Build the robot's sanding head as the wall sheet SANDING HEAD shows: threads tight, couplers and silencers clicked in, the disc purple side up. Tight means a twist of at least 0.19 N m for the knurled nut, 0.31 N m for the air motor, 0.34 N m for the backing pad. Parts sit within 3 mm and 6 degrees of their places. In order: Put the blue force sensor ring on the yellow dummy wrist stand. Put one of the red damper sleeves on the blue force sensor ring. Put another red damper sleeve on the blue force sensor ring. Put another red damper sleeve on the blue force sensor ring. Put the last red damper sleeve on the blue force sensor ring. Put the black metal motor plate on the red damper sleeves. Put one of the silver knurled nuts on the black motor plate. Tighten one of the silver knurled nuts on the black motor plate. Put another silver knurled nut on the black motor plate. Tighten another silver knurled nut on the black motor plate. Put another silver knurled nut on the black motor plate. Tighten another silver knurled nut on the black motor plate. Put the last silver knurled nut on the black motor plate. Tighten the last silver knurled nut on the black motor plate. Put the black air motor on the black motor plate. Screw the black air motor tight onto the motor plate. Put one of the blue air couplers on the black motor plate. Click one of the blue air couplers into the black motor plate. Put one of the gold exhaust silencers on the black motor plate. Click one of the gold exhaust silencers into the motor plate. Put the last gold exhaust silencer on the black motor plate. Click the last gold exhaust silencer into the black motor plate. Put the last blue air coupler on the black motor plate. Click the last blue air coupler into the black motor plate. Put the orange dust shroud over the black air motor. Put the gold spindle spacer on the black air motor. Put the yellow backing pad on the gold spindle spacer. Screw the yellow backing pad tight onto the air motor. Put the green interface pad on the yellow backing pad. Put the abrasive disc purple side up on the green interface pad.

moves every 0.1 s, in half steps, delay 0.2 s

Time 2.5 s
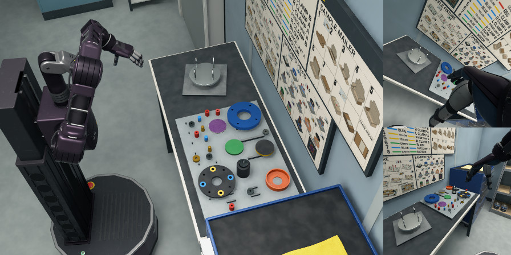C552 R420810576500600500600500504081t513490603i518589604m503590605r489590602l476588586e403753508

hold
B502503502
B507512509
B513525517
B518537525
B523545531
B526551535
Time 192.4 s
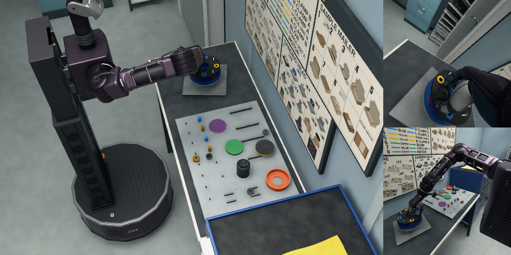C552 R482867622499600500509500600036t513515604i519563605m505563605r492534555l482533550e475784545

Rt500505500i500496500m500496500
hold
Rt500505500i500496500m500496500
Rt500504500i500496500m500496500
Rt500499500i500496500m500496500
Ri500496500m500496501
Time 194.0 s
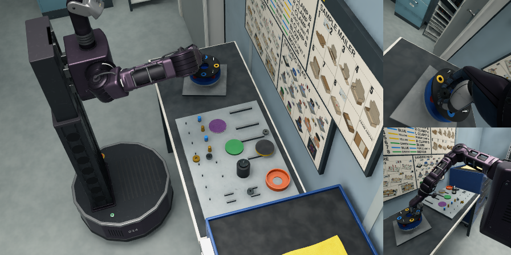C552 R482867621499600499529501596018t511522604i520553606m505552606r492534554l482533548e477788542

R498498500500588500500m500489495r500500498l501500498
R496498500500586500500r500500498l500500498e500512552
R496498500500586500500e492494568
R496498500500586500500r500500498l500500498e483470583
R496498500498586500500e470448598
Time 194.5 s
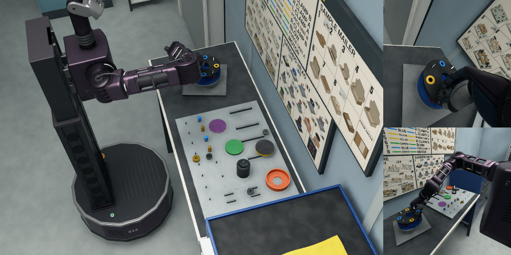C552 R482866620499600500586501551017t512522604i521553606m505551605r492534551l483533546e477794550

R498498500498586498500t504518494i497488495r500501498l500501499e457440603
R498498500498588498500e463472585
R498498500498588498500m500491496r500501498l500501499e468490572
R498498500498586500500e464488571
R498498500498586500500e456480573
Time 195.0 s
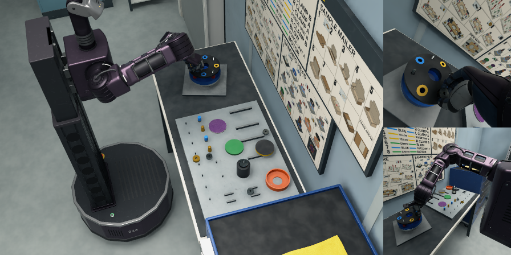C552 R481867620500600501598501479017t512521604i521552605m505550605r492535548l482534544e470785571

R498498500500578500500e457484563
R498498500500562498500e466490547
R500498500500542498500e477496530
R500498502500522500500e489498515
hold
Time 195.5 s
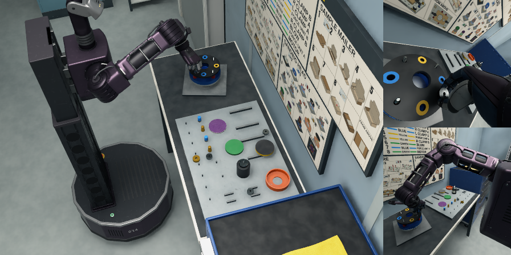C552 R481867620500600501566500425017t512521604i520551605m505550605r492535547l482534543e461782585

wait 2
Rt503511497i498494498m500496498r500501500l500501500
Rt500501500i500499500m500499500r500500499l500501500
Rt500498500i500502500m500502500r500499500l500499500
Rt500496500i500504500m500504500r500499500l500499500
Rt501492500i500510500m500512500r500500501l500500501
Ri500510500m500514499r500501504l500500503
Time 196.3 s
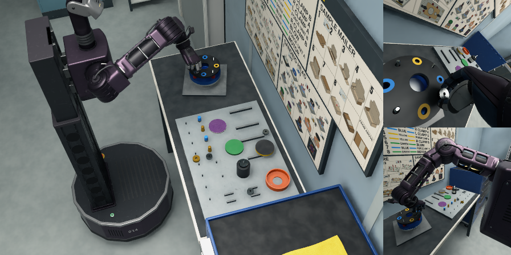C552 R481866620500600501561501421021t511519604i521553605m505552605r492535547l482534543e461782586

Rt501498500m500509500r500499504l500501504
Rt501502500m500502500r500499503l501499504
R498500498500492500500r500498503l500500502
R498500500500474500500l500500501e511500483
R498498500500450500500r500500502l500500501e525504466
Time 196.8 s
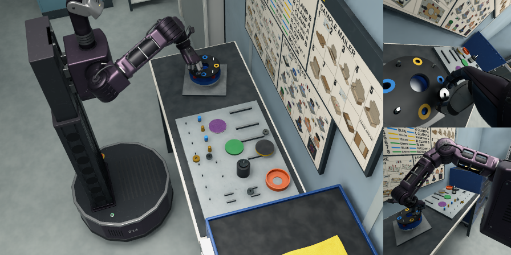C552 R481866620500600501561501421037t512514604i520564605m505564605r492534552l482534547e461782585

R498500500500426500500r500501502l501499502e537508445
R498500500500410500500e546516430
R498500502500404500500l500500501e544516423
R500498502502402500500l500500501e532498428
R500500502502404500500e524492428
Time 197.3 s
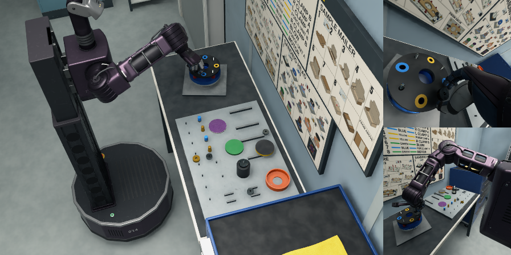C552 R481866620499600500594501467036t513515604i520564605m505564605r492534555l483533549e469784572

R498500502500404500500e531518412
R496500502500404500500e537546397
R500498500502404500500e526538402
R500500500502404500500
R498500502500402500500
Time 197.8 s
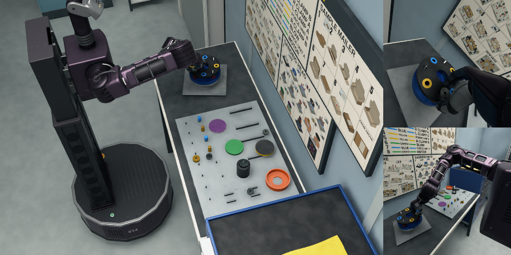C552 R481866621499600499591501542036t513515604i520564605m505564605r492534555l482533550e475788555

R498500502500402500500
R498500502502416502500
R500498502502442502500
R502496504502466500500
R503498508502478496500e507512493
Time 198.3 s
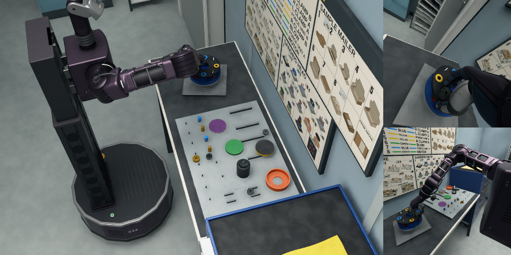C552 R481867621499600499525501597036t513515604i520564605m505564605r492534555l482533550e474780547

R500498502500482498500e529570442
Re523564446
R500500494
hold
R496498502500500500500
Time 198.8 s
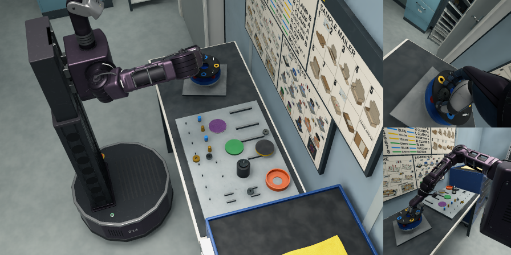C552 R482867621500600500509500600036t513515604i520564605m505564605r492534555l482533550e476786542

hold
Rt500504500i499496500m500495500
R498500502t500505500
Ri500496500m500495500
Rt500504500i500496500m500495500
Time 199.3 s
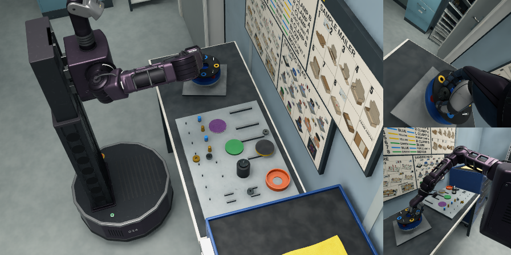C552 R481866621500600500509500600032t513517604i520562605m505561605r492534555l482533550e476787542

Rt500503500i500496500m500495500
Rt500504500i500496500m500495500
Rt500504500i500496500m500495500
Rt500499500i500496500m501500500
Rt500506498i500498499m500497498l500500499
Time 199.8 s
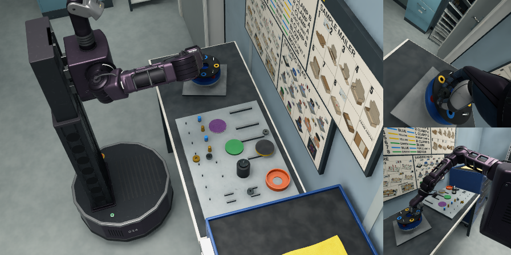C552 R481866621500600500509500600021t513521605i520555605m505554606r492534555l482533550e476787542

Rt501514496i499495498m500493497r499500498l500500498
R498500500500502500500t501516496i499495498
R498498500500514500500t501514496r500500497l501500498
R498498500498532500500i499494498m500493497l501500498
R496500502498554500500r500500498
R498500502500574500500t502513496i499493498m499491496r500500498l500500498
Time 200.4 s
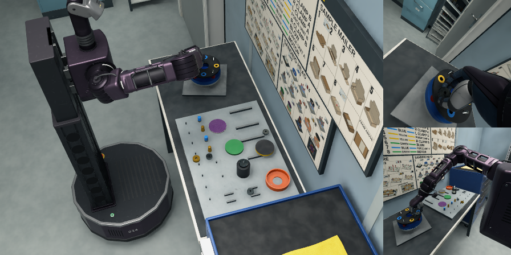C552 R481867621500600499519501598018t513524604i520555605m505554605r492534552l483533547e476786542

R500498500502584500500t503516495i499492498r500500498l500500498
R500498500502586498500t503518494i499491498m499490496r500500498
R500498502500586498500t502519494m500490496r500500498l500500498
R498498502500586500500i498490497m500491497r500501498e497502562
R498498500500586500500i498491497l500501499e488478577
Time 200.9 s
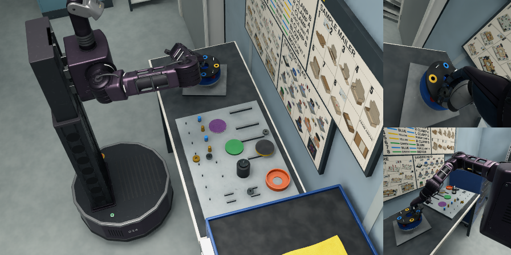C552 R482867620500600500578500563017t513524604i521555605m504552605r492533549l482533545e478796545

R498500500498586500500e476456590
R498500500498586500500e466442600
R500498500498584500500t503520493r499501499l500501499e462452591
R500498500500586500500e468478578
R500500498500586500500e464484571
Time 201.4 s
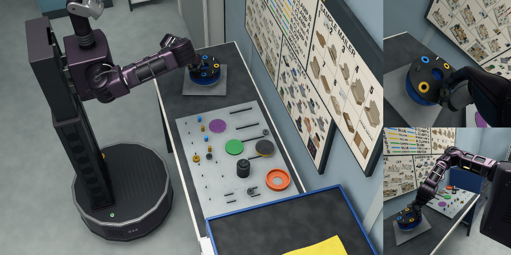C552 R481867620499600500600501493017t513523604i520554605m504552605r492535548l482534543e472786566

R500500498498586500500e458480571
R500498498498584500500e454482568
R502498500500570500500e462488553
R502498498500552500500e471494538
R502498498500530500500e484498521
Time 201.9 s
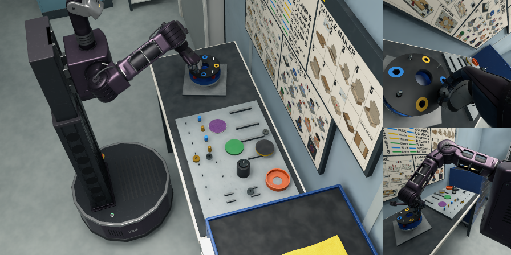C552 R481866620500600500571500430017t513523604i520554605m504551605r491535547l482535543e462783583

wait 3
Rt502512497i499496499m500496498
Rt500501500i500499500m500499500
Rt500498500i500502500m500502500
Rt500497500i500504500m500504500
R500500500t500494499i500509500m500512500r500500501l500500501
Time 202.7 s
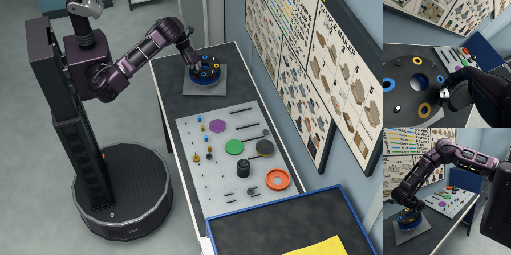C552 R481866620500600500561500421020t512521605i520554605m504552605r491535547l482535543e460782586

Rt501494499i500507500m500510500r500499503l500499503
Rt501496500m501507500
Rt500499500r500499506l501499504
R498500500500492500500t500501500l500500503
R498500500500474500500i500501500e513500483
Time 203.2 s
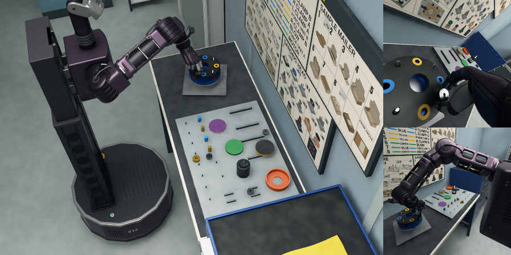C552 R481866620500600500561500421037t513514604i520563605m505563605r491534550l482534546e461782585

R498500500500450500500r500500502l500500501e525502466
R498500500500426500500l501499502e539508445
R498500500500410500500e546516430
R498498502502404500500e544514423
R498500502502404500500e530498430
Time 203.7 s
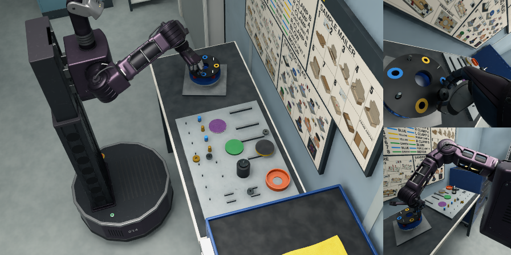C552 R481867620500600500587500451036t513515604i520563605m505564605r491534555l482533549e467784575

R498500502500404500500e524492430
R498500502500404500500e531518412
R498498502500402500500e537546395
R500500500502404500500e526538402
R500500500502404500500e512510423
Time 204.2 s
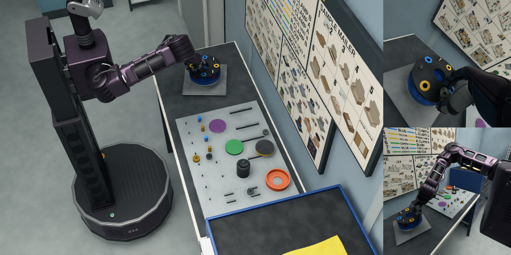C552 R481866621499600499594501534036t513515604i520564605m505564605r491534555l482533550e475788555

R498500502500404500500e500484450
R498500502500402502500e492464479
R498500502500416502500
R500496504502444500500
R502496504502466500500
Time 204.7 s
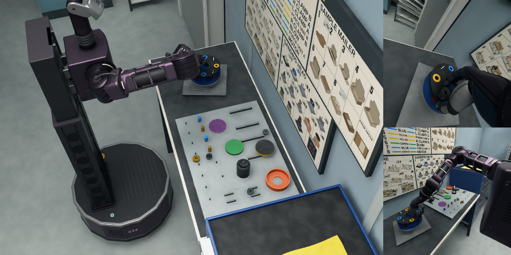C552 R481867621500600498544502590036t513515604i520564605m505564605r491534555l482533550e476786544

R503498508502478498500e502506498
R502496504502482498500e524562448
R500500494500490502500e522558448
Re508522481
hold
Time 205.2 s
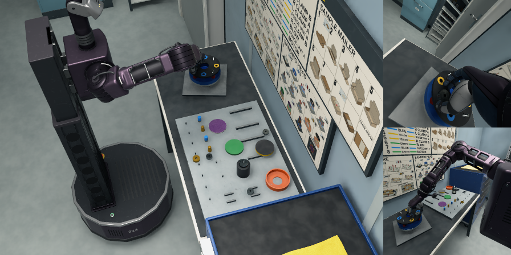C552 R481866622500600500510500600036t513515604i520564605m505564605r491534555l482533550e476785543

hold
Rt500504500i500497500m500495500
hold
Rt500504500i500496500m500495500
Rt500503500i500497500m500495500
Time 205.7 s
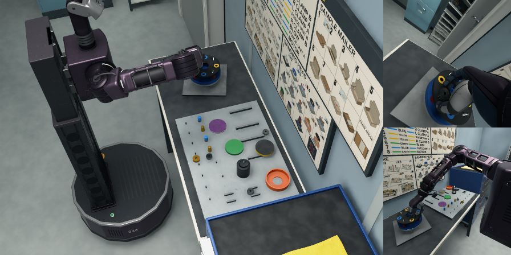C552 R481867621500600500509500600033t513517604i520562605m505561605r491534555l482533550e476786543

Rt500503500i500497500m500495500
Rt500503500i500497500m500495500
Rt500503500i500497500m500495500
Rt500499501i500497501m500499500
Rt500498500i500497500
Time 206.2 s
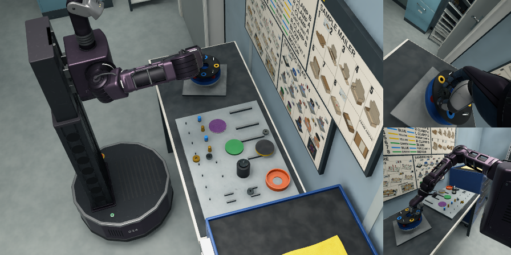C552 R481867621500600500509500600023t513521604i520557605m505554605r491534555l482533550e476786543

R498500500498514500500t500499500i500496500m500501499
R496500500498530500500i500495500e500500498
R496500500498552500500t500508499i499497500m500496499
R500500500500570500500t501516496i499494497m500491497r500500498l500500498
R502498498502582498500t502522493i498491496m499488496
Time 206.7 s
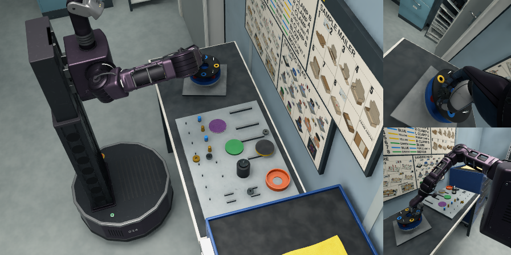C552 R481867621499600499519501598023t513519604i520554606m505555605r491534555l482533550e476785543

R502498500502584498500t502519494r500500497
R502498500500582498500t501519494i498490497m499488495l501500498
R500498498500580500500t500519494r500500498e498506552
R500498498500582500500r500500498l501500498e490484569
R500500498498582500500i499491497r500500498l500500498e481462583
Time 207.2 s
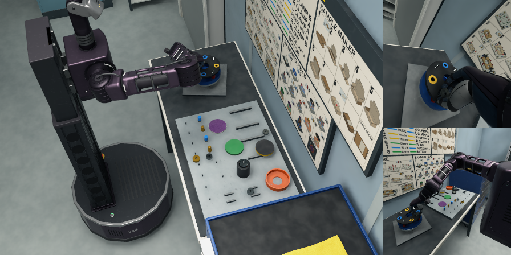C552 R481867621499600500576501566018t514523604i519553605m505553605r491534552l482533548e478796544

R498498498498582500500e470446594
R498498496498582498500t499520493m500490496r500500498l500500498e460442595
R500498496500582498500e468472578
R500498496500582500500e470490566
R500500496500582500500e464486565
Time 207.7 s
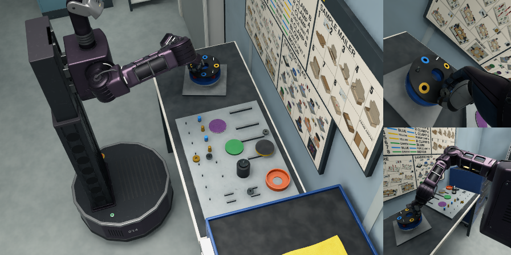C552 R481867621500600500600500492018t514523604i520553605m505553605r492533549l482533544e471786569

R498498496498580500500t499520493r500501499l500501499e458482567
R498498496498566500500e463486553
R498498496500548500500e473492536
R498498496500528500500i499493498r500501499l500501500e484496521
hold
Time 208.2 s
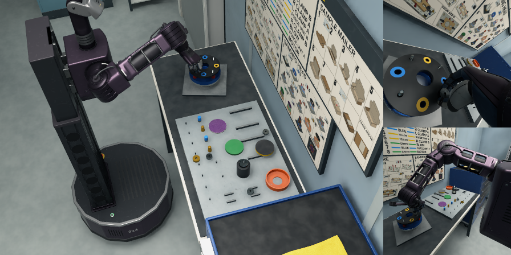C552 R481867620500600500575500433018t513522604i520552605m506553605r492534548l482534543e463783583

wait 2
Rt500517495i499495499m499492497r500501500
Rt500507499i500498500m500497499
Rt500499500i500501500m500501500r500499500
Rt500497500i500503500m500503500r500499500
Rt500496500i500505500m500505500
Rt499494500i500509500m500508500r500500502l500499503
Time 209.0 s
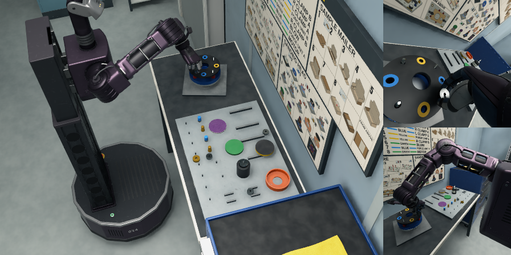C552 R481866620500600500568500427020t513520605i521552605m506554605r492535548l482535543e462783584

Rr500499505
Rt500499500l501498503
Rt500502500l501499503
Rr500500502l500500503
hold
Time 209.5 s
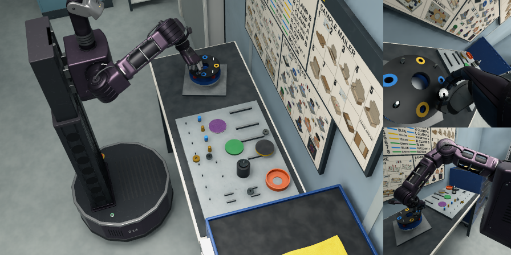C552 R481866620500600500569500427035t513514605i520562605m506562605r492534552l482533547e462783583

R498500500500484500500r500500502e509500489
R498500500500464500500r500500502l500500501e518502475
R500500500500440500500e530508454
R498500502500420500500e541516437
R498498502502410500500e540512427
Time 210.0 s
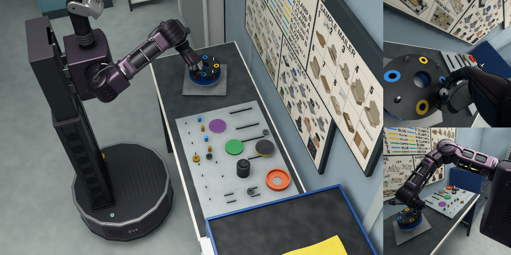C552 R481867620500600500580500440034t513516605i520562605m506562605r492533555l482533549e465783579

R498498502502408500500e530498432
R498500502500408500500e524496430
R498498502500408500500e527506422
R498500500500408500500e532532406
R498500500502408500500e528532406
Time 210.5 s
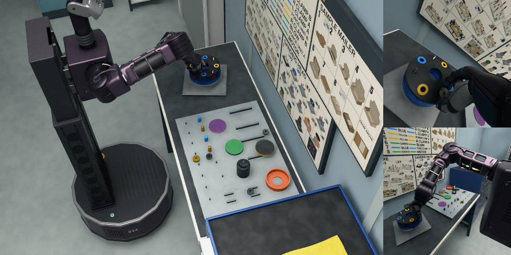C552 R481867620499600500599501515034t513516605i520562605m506562605r492534555l482533550e473785561

R500500500502408500500
R498500502500408500500
R498500502500408500500
R496500502500410502500e488462495
R500498502502428502500e485456515
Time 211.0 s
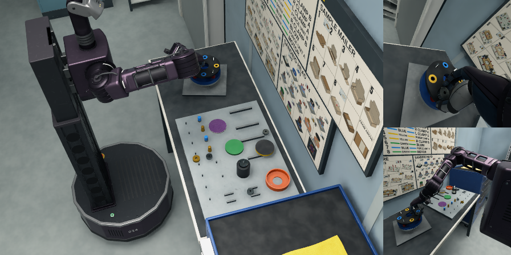C552 R481867621500600499557501582034t513516605i520562605m506562605r492534555l482533550e476786545

R501496506502452500500e488468523
R501496506502468500500e509524483
R500498502500482500500e517546465
hold
hold
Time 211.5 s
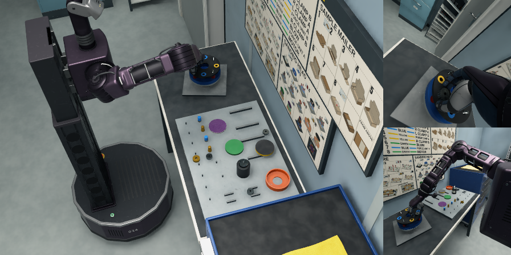C552 R481866622500600500511500599034t513516605i520562605m506562605r492534555l482533550e476785543

R498500502
hold
hold
hold
Rt500506500i500495500m500495500
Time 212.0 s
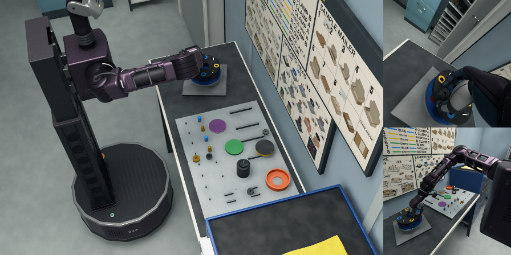C552 R481867621500600500509500600034t513516605i520562605m506562605r492534555l482533550e476786542

hold
Rt500506500i500495500m500495500
Rt500505500i500495500m500495500
Rt500505500i500495500m500495500
Rt500500499i499500500m500495500
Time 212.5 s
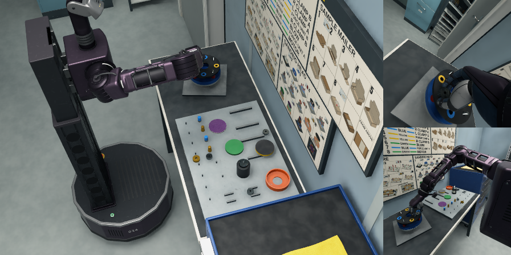C552 R481867621500600500509500600022t513522605i521556605m506556605r492534555l482533550e476786542

Rt501508498i499496499m499497499
Rt501517495i498492498m499494497r500500498l500500498
R498500502500502500500i499492498l501500498
R498500502500514500500m500494497r500500497e501510492
R498500500500532500500l501500498e505522484
R498500500498554500500t502516495r500500498e508538481
R500500502500572500500t503517494i498491497m500492496r500500498l500500498e509546491
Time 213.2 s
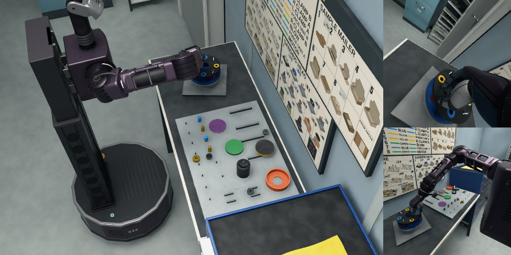C552 R481867621500600500513500599018t512524605i520555605m505554605r492534553l482533548e476787542

R500498502500582498500t504518494m499491496r500500498l500500498
R500498502500584498500t504520493i498489496m499490496r500500498
R500498502500582498500m499491497r500500498l500500498e500514544
R500498500500582500500m500492497e497496556
R500498500500582500500r500501499l500501499e490480571
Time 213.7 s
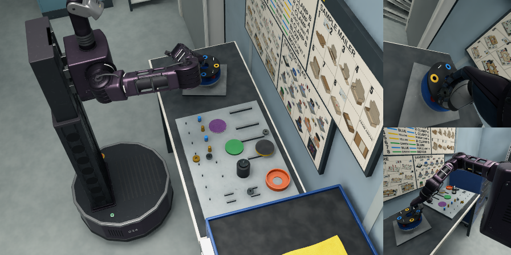C552 R481867621499600500572501570017t512524604i520555605m505553604r492533550l482533545e478797544

R498500500500582500500e481458587
R498500500498582500500t503519494i499491498m500494498r499501499e468442596
R500498500498584500500t503521492i498490497m500493497l500501499e460442599
R500498500498582498500i498490497r500501499e465474579
R500498500498582500500r500501499e468486570
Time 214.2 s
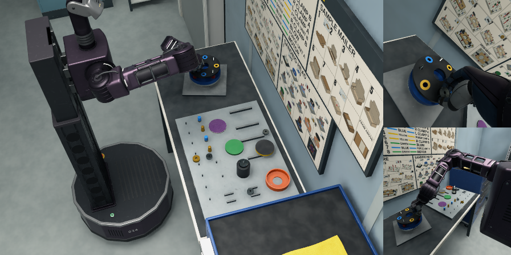C552 R481867620499600501600501505017t512524604i520554605m505553605r492534548l482534543e473787565

R502498498500582500500t503521493e462482567
R502498498500580500500e458478567
R500498498500566500500e463486553
R502500498500548500500e473494538
R502498498500526500500e484498521
